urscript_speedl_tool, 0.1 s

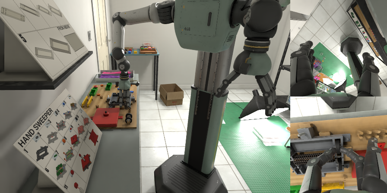R -130 541 1141, 0 100 -3, 4 -3 -100, 7, tips 0 -14 145, 23 84 143, 0 10 146, -23 85 142. L 296 242 515, 0 100 0, -72 0 69, 126, tips 0 76 145, 23 -74 147, 0 -74 147, -23 -74 147. Base. Camera 1400, 0 41 91, 100 0 0

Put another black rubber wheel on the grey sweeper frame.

speedl(in_tool([0.000, 0.000, 0.000, 0.00, 0.00, 0.00]), a=5) # right
rq_move(255) # right
set_thumb([0.000, -0.040, 0.010]) # right
set_index([0.000, -0.029, 0.024]) # right
set_middle([0.000, 0.060, 0.032]) # right
set_ring([0.000, 0.000, 0.000]) # right
speedl(in_tool([0.000, 0.000, 0.000, 0.00, 0.00, 0.00]), a=5) # left
rq_move(0) # left
set_thumb([0.000, 0.000, 0.000]) # left
set_index([0.000, 0.000, 0.000]) # left
set_middle([0.000, 0.000, 0.000]) # left
set_ring([0.000, 0.000, 0.000]) # left
set_base([0.000, 0.000, 0.00])
